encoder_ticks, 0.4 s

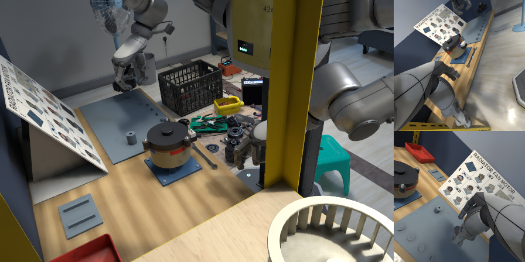R joints 124 72 -117 137 -114 61 -82, 466 -199 139, 1 -3 -100, 100 -3 1, 10, tips 17 32 122, 18 69 124, 7 47 80, -11 44 71. L joints 103 97 -126 127 -70 22 152, 428 265 67, 0 0 -100, -56 83 0, 104, tips 9 10 133, 26 -112 134, 7 -112 135, -11 -43 71. Torso joints 660. Base. Camera 901 583 553, -53 -63 -56, -72 69 -8
3463,2864,722,3611,750,2743,1116,10,17,32,122,18,69,124,7,47,80,-11,44,71,3219,3147,613,3498,1251,2302,3780,104,9,10,133,26,-112,134,7,-112,135,-11,-43,71,660,0,0,2048

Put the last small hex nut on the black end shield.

3476,3057,642,3668,714,2646,858,10,17,32,122,18,69,123,6,47,80,-11,44,72,3220,3147,613,3497,1250,2303,3781,103,8,10,133,26,-112,134,7,-113,135,-11,-43,71,660,0,0,2048
